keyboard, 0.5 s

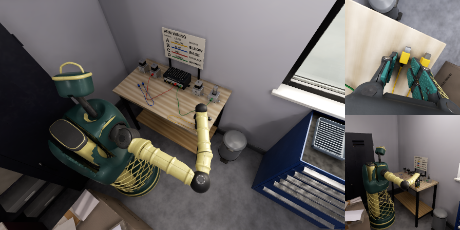R 127 1183 671, 0 100 0, -47 0 -88, 36. Base. Camera 1201, -7 83 55, 100 8 0

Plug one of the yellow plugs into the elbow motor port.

> x36
